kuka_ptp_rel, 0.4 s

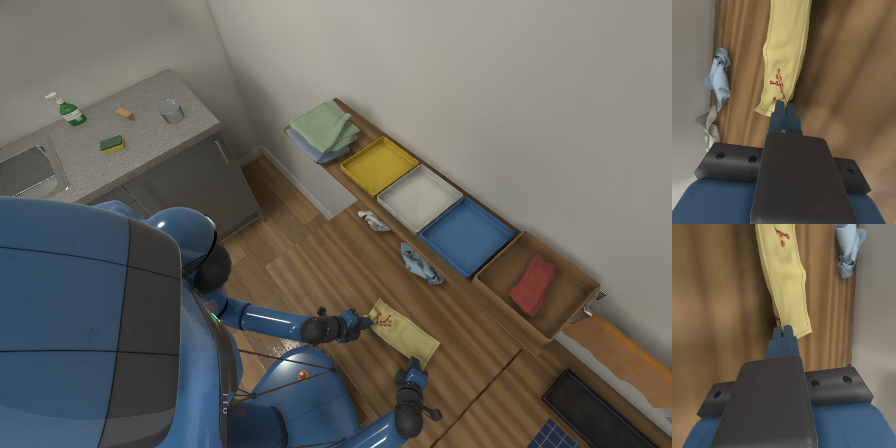R joints -4 -13 113 33 -66 -120, 465 -75 46, 49 54 -69, 66 29 70, 2. L joints -38 -27 123 -30 -59 -29, 394 93 47, 73 -2 -68, -66 -28 -70, 3. Torso joints 659. Base. Camera 260 -185 1138, 15 52 -84, 91 -41 -9

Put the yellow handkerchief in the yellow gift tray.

R: PTP_REL {A1 2.52, A2 -4.90, A3 -0.56, A4 4.84, A5 5.17, A6 -7.52}
R: GRIP(0.0)
L: PTP_REL {A1 -9.75, A2 -1.97, A3 -3.37, A4 -10.09, A5 -0.27, A6 13.77}
L: GRIP(5.1)
